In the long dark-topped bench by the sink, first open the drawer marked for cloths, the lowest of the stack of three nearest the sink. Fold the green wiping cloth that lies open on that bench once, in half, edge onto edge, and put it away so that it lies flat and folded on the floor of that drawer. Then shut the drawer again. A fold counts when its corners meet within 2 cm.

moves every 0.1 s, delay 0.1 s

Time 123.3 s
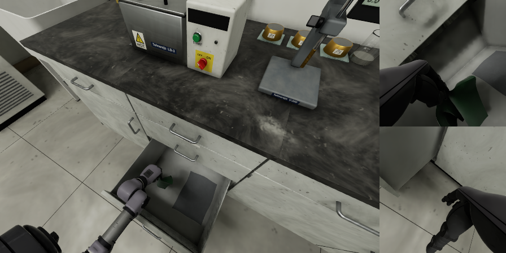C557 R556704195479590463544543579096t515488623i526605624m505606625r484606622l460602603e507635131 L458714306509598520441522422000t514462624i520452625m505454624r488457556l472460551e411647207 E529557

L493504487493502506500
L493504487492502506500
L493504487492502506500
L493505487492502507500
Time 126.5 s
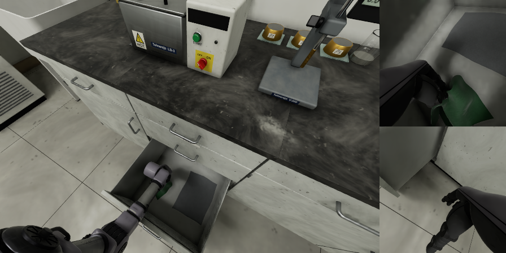C557 R556704195479590463544543579096t515488623i526605624m505606625r484606622l460602603e507635131 L460746309469592475432460438000t513461623i521452625m505453625r488457556l472460551e436656239 E529557

L512521518493500508500
L511519516494500507500
L510517514494500506500
L506510508
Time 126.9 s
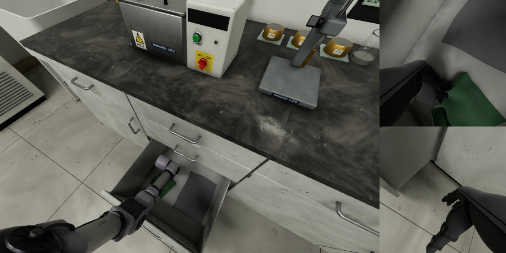C557 R556704195479590463544543579096t515488623i526605624m505606625r484606622l460602603e507635131 L465754316460585465438447442000t513461623i521451625m505453625r488457556l472460551e450652259 E529557

hold
hold
hold
L499501498
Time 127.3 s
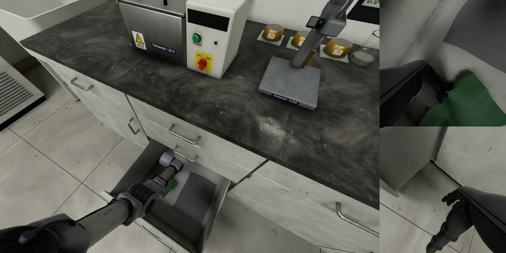C557 R556704195479590463544543579096t515488623i526605624m505606625r484606622l460602603e507635131 L466756318458583463439444444000t513461623i521451625m505453625r488457556l472460551e455648268 E529557

hold
hold
hold
hold
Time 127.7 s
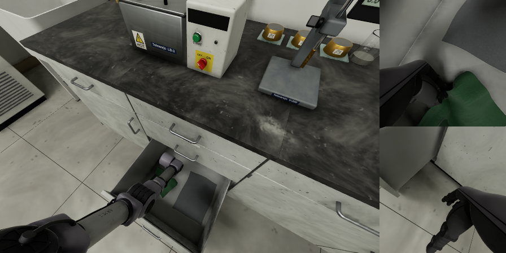C557 R556704195479590463544543579096t515488623i526605624m505606625r484606622l460602603e507635131 L466757318458583463439444444000t513461623i521451625m505453625r488457556l472460551e455648268 E529557

hold
hold
Lt509461477i498522489m500509494
Lm500491501
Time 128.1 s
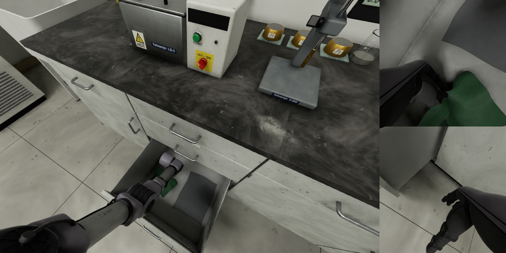C557 R556704195479590463544543579096t515488623i526605624m505606625r484606622l460602603e508635131 L466757318458583463439444444000t513461623i521451625m505453625r488457556l472460551e455648268 E529557

Lm500491500
Lm500491500
Lm500491499
Lm500493500
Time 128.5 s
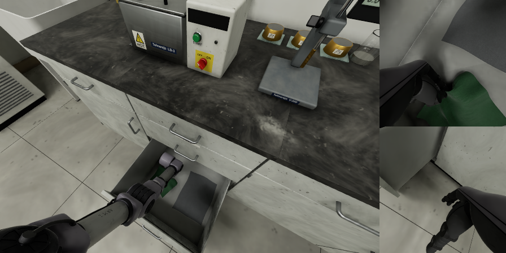C557 R556704195479590463544543579096t515488623i526605624m505606625r484606622l460602603e507635131 L466757318457582463439443444000t512457622i521450626m505443626r488457556l472460551e455648268 E529557

hold
Lm500493500
Lm500491501
Lm500489501
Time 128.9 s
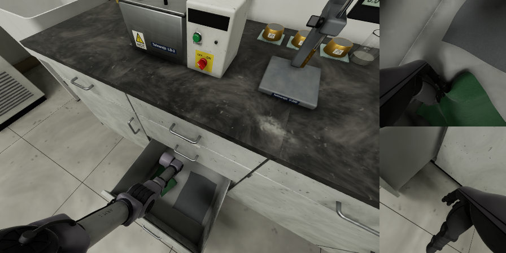C557 R556704195479590463544543579096t515488623i526605624m505606625r484606622l460602603e508635131 L466757318457583463439444444000t509454621i521450626m505438625r488457556l472460551e455648268 E529557

Lm500489502
Lm500489504
Lm500491504
Lm500493504
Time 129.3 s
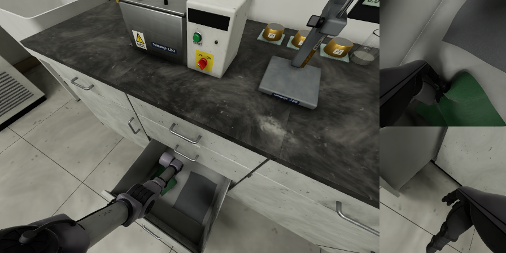C557 R556704195479590463544543579096t515488623i526605624m505606625r484606622l460602603e508635131 L466756318458583463439444444000t508452620i521450625m505435625r488457556l472460551e455648267 E529557

hold
Lm500494503
hold
L499501498499499500500m500494501
L499498498500497500500
L499495497501496499500m500494499
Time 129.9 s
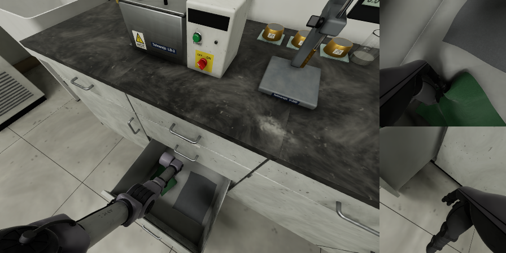C557 R556704195479590463544543579096t515488623i526605624m505606625r484606622l460602603e507635131 L466756318458583463439444444000t508451620i521451625m505435626r488457556l472460551e455648267 E529557

L499494497501496499500
L498493498501496499500m500502499
L498493500502495499500m500505500
L499492500502495498500
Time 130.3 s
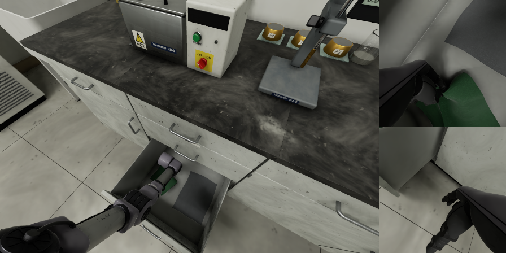C557 R556703195479590463544543579096t515488623i526605624m505606625r484606622l460602603e507635131 L466754317461584462442446439000t507449619i521451625m505430625r488457556l472460551e451651262 E529557

L499493499502496498500
L499493499502496499500
L498493498501496499500
L499493499501496499500
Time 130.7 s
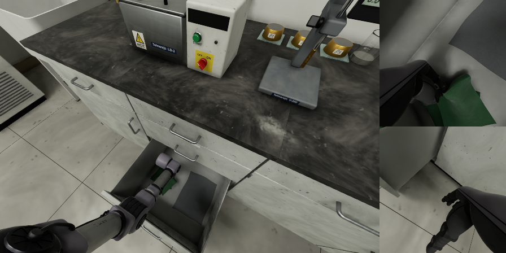C557 R556704195479590463544543579096t515488623i526605624m505606625r484606622l460602603e508635131 L466751317466586462445449434000t507449619i521451625m505433626r488457556l472460551e448653256 E529557

L499493499502496499500
L499494499502497499500
hold
hold
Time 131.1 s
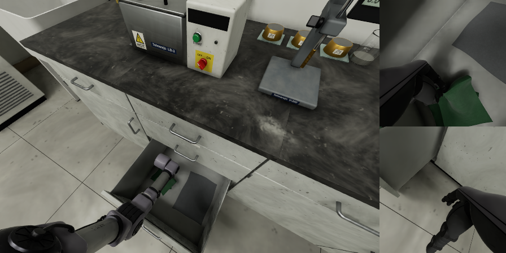C557 R556704195479590463544543579096t515488623i526605624m505606625r484606622l460602603e508635131 L465748317469587463448452430000t507449619i521451625m505433626r488457556l472460551e445654252 E529557

hold
hold
hold
hold
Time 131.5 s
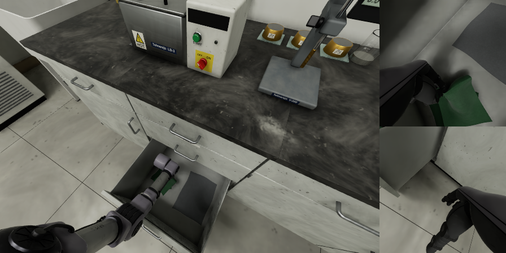C557 R556704195479590463544543579096t515488623i526605624m505606625r484606622l460602603e507635131 L465748317469588463448452430000t507449619i521451625m505433626r488457556l472460551e445654252 E529557

L498493498502496499500
L495485496504493498500
L493481494504492497500
L493481493504491497500
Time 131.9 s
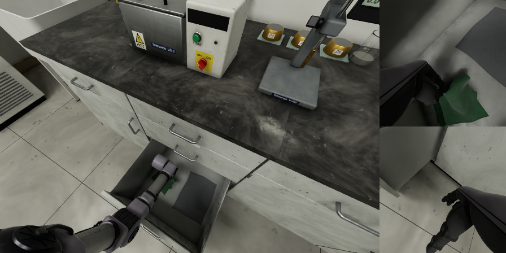C557 R556704195479590463544543579096t515488623i526605624m505606625r484606622l460602603e507635131 L464744316473589464451455425000t507449619i521451625m505433626r488457556l472460551e443655248 E529557

L493481494505491498500
L494482495505491498500
L494482495504491498500
L494484494504491498500
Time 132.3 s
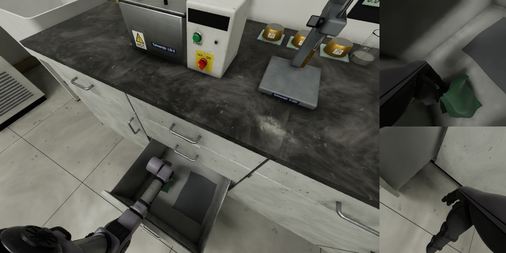C557 R556704195479590463544543579096t515488623i526605624m505606625r484606622l460602603e508635131 L462737314480592467459462417000t507449619i521451625m505433626r488457556l472460551e437656238 E529557

L494486492504491499500
L494488491503491500500
L494489490502490500500
L494490490502490500500
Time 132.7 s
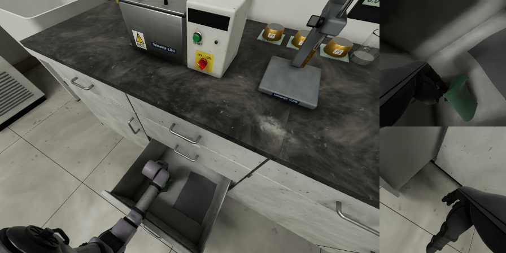C557 R556704195479590463544543579096t515488623i526605624m505606625r484606622l460602603e508635131 L459730310486595470471468410000t507449619i521451625m505433626r488457556l472460551e433656230 E529557

L495491490503490500500
L495491490503490500500
L494491490502490500500
L494491490502490500500
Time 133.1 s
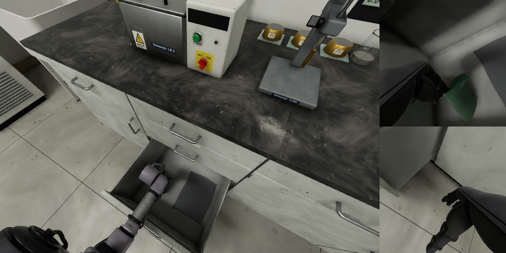C557 R556704195479590463544543579096t515488623i526605624m505606625r484606622l460602603e508635131 L457726306491596472485471405000t507449619i521452625m505433626r488457556l472460551e431655223 E529557

L494491490503490500500
L494491490503490500500
L495491490502491500500
L495491490502491500500
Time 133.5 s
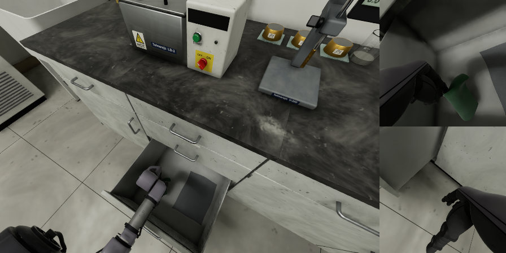C557 R556704195479590463544543579096t515488623i526605624m505606625r484606622l460602603e507635131 L455722302495597475499475403000t507449619i521452625m505433626r488457556l472460551e430654216 E529557

L494491490502490500500
L494490490502490500500
L494491490502491500500
L495492492502492500500
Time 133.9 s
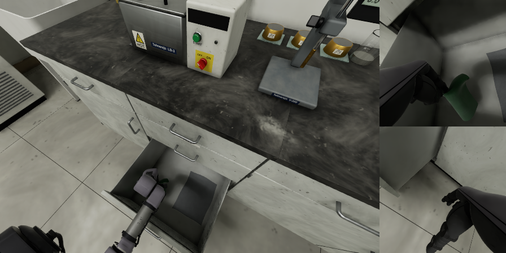C557 R556704195479590463544543579096t515488623i526605624m505606625r484606622l460602603e507635131 L453718298499597478512478403000t507449619i521452625m505433626r488457556l472460551e430652210 E529557

L497496495502495500500
L499498499501498500500
L500500500
hold
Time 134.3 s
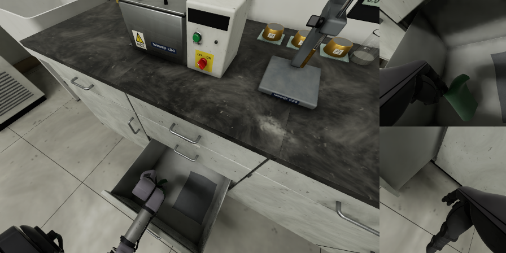C557 R556704195479590463544543579096t515488623i526605624m505606625r484606622l460602603e507635131 L452717296500598480518480404000t507449619i521452625m505433626r488457556l472460551e430651206 E529557

hold
hold
hold
hold
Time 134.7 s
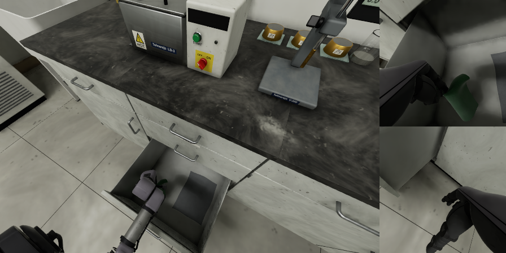C557 R556704195479590463544543579096t515488623i526605624m505606625r484606622l460602603e507635131 L452717296500598480518480404000t507449619i521452625m505433626r488457556l472460551e430651206 E529557

hold
hold
hold
hold
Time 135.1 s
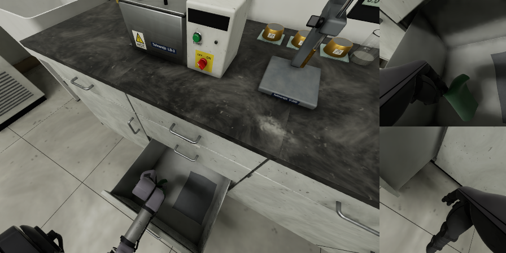C557 R556704195479590463544543579096t515488623i526605624m505606625r484606622l460602603e507635131 L452717296500598480518480404000t507449619i521452625m505433626r488457556l472460551e430651206 E529557

hold
hold
hold
hold
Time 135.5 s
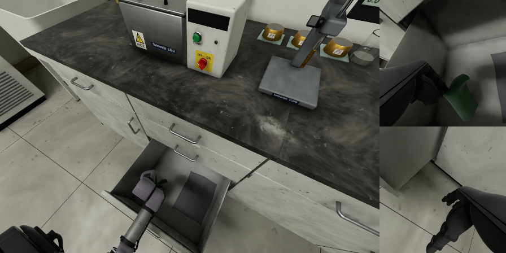C557 R556704195479590463544543579096t515488623i526605624m505606625r484606622l460602603e507635131 L452717296500598480518480404000t507449619i521452625m505433626r488457556l472460551e430651206 E529557

hold
hold
hold
hold
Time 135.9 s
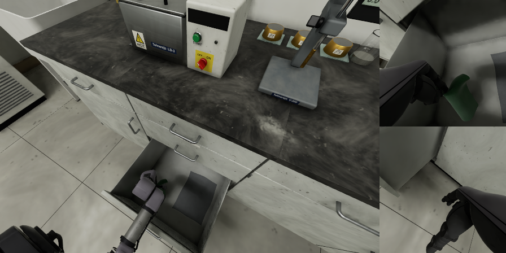C557 R556704195479590463544543579096t515488623i526605624m505606625r484606622l460602603e507635131 L452717296500598480518480404000t507449619i521452625m505433626r488457556l472460551e430651206 E529557

hold
hold
L502498503501504500500
L504495506503508500500
L506494508504510500500
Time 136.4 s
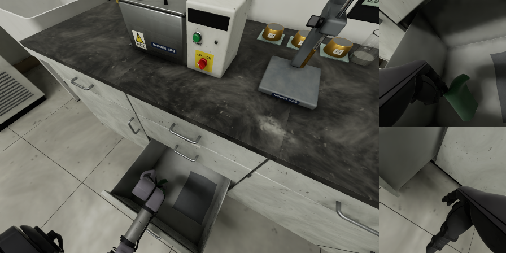C557 R556704195479590463544543579096t515488623i526605624m505606625r484606622l460602603e507635131 L452717296499598480516480403000t507449619i521452625m505433626r488457556l472460551e430651206 E529557

L506495508504510500500
L505495507503510500500
L504494507504510500500
L505494508504510500500
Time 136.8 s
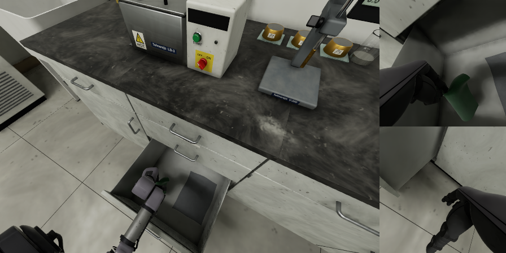C557 R556704195479590463544543579096t515488623i526605624m505606625r484606622l460602603e507635131 L454714300497599485502485401000t507449619i520452625m505433626r488457556l472460551e430651206 E529557

L505494508504510500500
L505494508504509500500
L505494508504509499500
L504495507504509499500
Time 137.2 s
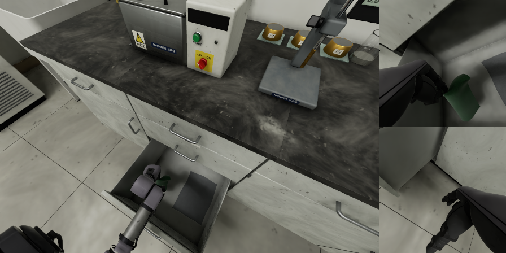C557 R556704195479590463544543579096t515488623i526605624m505606625r484606622l460602603e507635131 L456712303495600492488491401000t507449619i520452625m505433626r488457556l472460551e429651207 E529557

L504495507506509499500
L504495506507507498500
L504495505508506498500
L503496505508505497500
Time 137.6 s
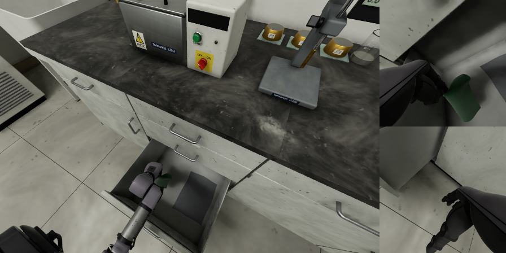C557 R556704195479590463544543579096t515488623i526605624m505606625r484606622l460602603e508635131 L458710307496600501475500403000t507449619i520452625m505433626r488457556l472460551e427651207 E529557

L503497505508505497500
L503497505508505497500
L503496505508505497500
L503497505508504497500
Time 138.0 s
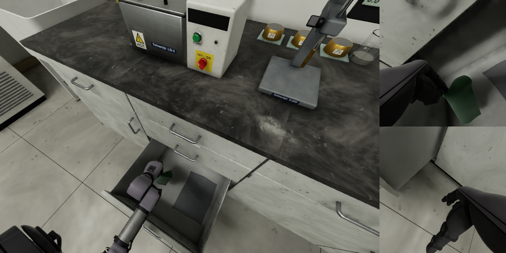C557 R556704195479590463544543579096t515488623i526605624m505606625r484606622l460602603e507635131 L460708309500599512468512406000t507449619i520452625m505433626r488457556l472460551e425650206 E529557

L503497506509504497500
L503497506509505497500
L503496505508505497500
L502497505508504498500
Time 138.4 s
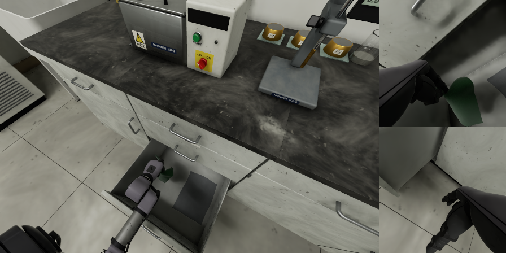C557 R556704195479590463544543579096t515488623i526605624m505606625r484606622l460602603e507635131 L461706312506597524463525411000t507449619i520452625m505433626r488457556l472460551e422649205 E529557

L502497504507504498500
hold
L500499501502501499500
hold
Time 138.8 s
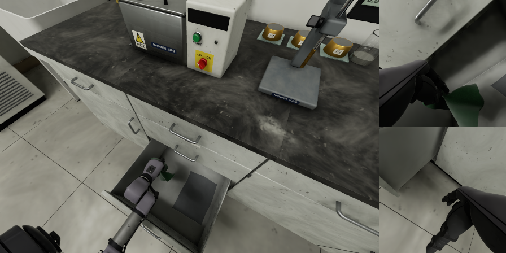C557 R556704195479590463544543579096t515488623i526605624m505606625r484606622l460602603e507635131 L462705314510594532459533415000t507449619i520452625m505433626r488457556l472460551e420649205 E529557

L500500500500500500500
hold
hold
hold
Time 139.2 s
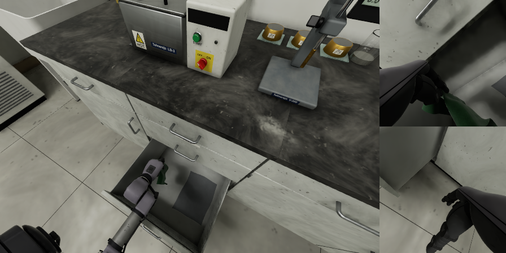C557 R556704195479590463544543579096t515488623i526605624m505606625r484606622l460602603e507635131 L462705314510594533459534416000t507449619i520452625m505433626r488457556l472460551e420649205 E529557

hold
hold
hold
hold
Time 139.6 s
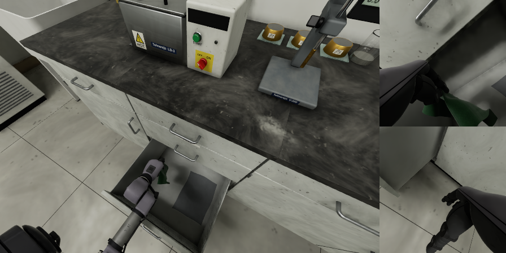C557 R556704195479590463544543579096t515488623i526605624m505606625r484606622l460602603e507635131 L462705314510594533459534415000t507449619i520452625m505433626r488457556l472460551e420649205 E529557

hold
hold
hold
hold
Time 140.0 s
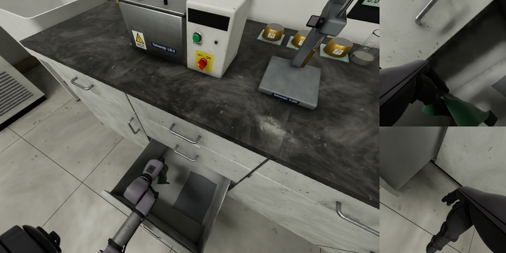C557 R556704195479590463544543579096t515488623i526605624m505606625r484606622l460602603e507635131 L462705314510594533459534415000t507449619i520452625m505433626r488457556l472460551e420649205 E529557

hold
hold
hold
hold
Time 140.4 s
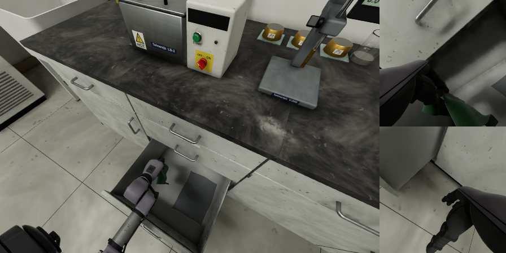C557 R556704195479590463544543579096t515488623i526605624m505606625r484606622l460602603e507635131 L462705314510594533459534415000t507449619i520452625m505433626r488457556l472460551e420649205 E529557

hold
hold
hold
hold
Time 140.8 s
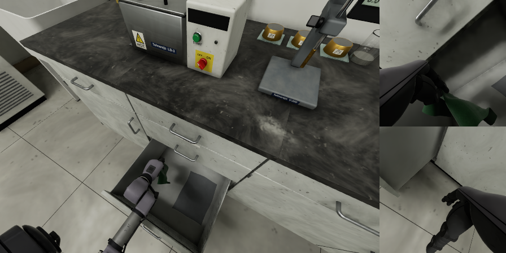C557 R556704195479590463544543579096t515488623i526605624m505606625r484606622l460602603e507635131 L462705314510594533459534415000t507449619i520452625m505433626r488457556l472460551e420649205 E529557

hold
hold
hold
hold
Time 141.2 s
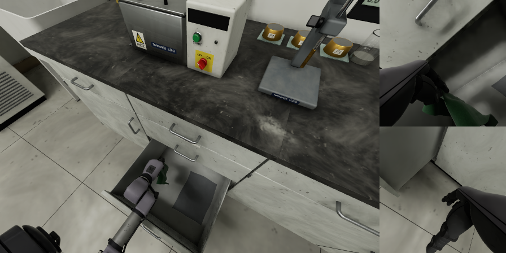C557 R556704195479590463544543579096t515488623i526605624m505606625r484606622l460602603e507635131 L462705314510594533459534415000t507449619i520452625m505433626r488457556l472460551e420649205 E529557

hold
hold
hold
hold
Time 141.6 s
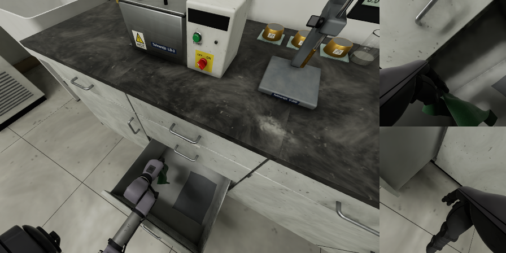C557 R556704195479590463544543579096t515488623i526605624m505606625r484606622l460602603e507635131 L462705314510594533459534415000t507449619i520452625m505433626r488457556l472460551e420649205 E529557

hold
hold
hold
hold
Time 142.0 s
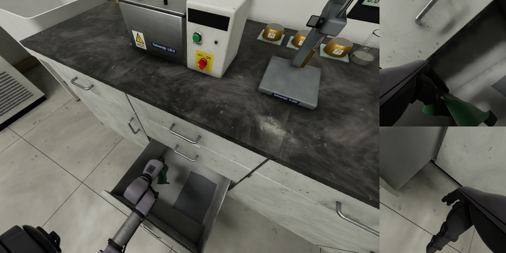C557 R556704195479590463544543579096t515488623i526605624m505606625r484606622l460602603e507635131 L462705314510594533459534415000t507449619i520452625m505433626r488457556l472460551e420649205 E529557

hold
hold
L499502497497498501500
L497503494493495502500
L496503493492494503500
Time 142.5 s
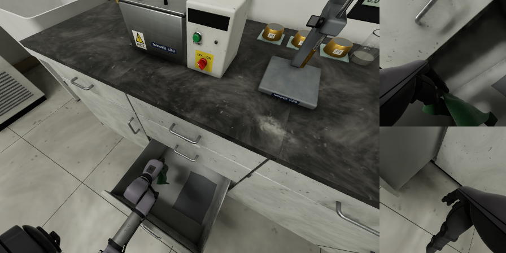C557 R556704195479590463544543579096t515488623i526605624m505606625r484606622l460602603e508635131 L462705314509594531459532415000t507449619i520452625m505433626r488457556l472460551e421649204 E529557

L496503493492494503500
L495503492492494503500
L495503492491494502500
L495504492491494502500
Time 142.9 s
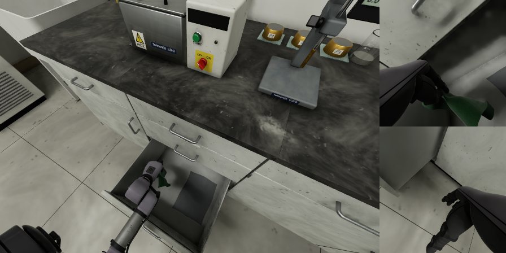C557 R556704195479590463544543579096t515488623i526605624m505606625r484606622l460602603e507635131 L460707311504597522465522409000t507449619i520452625m505433626r488457556l472460551e423649203 E529557

L496503492492494503500
L496503492492494503500
L496504493491494503500
L495504493491494502500
